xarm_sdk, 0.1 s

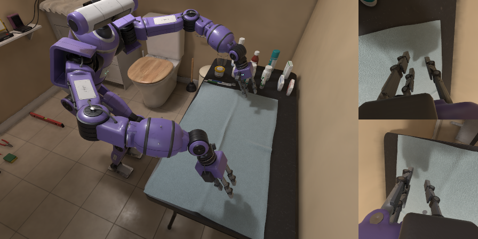R 842 -343 92, 51 -1 -86, -86 0 -51, 38. L 842 291 92, 48 0 -88, 88 0 48, 38. Camera 811 -735 833, -26 64 -72, 93 38 0
right.set_servo_cartesian([841.9, -343.1, 92.1, -149.2, -0.3, -90.2])
right.set_gripper_position(254)
left.set_servo_cartesian([842.2, 291.2, 92.1, 151.2, 0.3, 90.1])
left.set_gripper_position(252)

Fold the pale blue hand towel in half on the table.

right.set_servo_cartesian([800.2, -354.6, 99.1, -158.0, -0.1, -90.2])
left.set_servo_cartesian([799.4, 300.9, 99.1, 159.3, 0.3, 90.2])
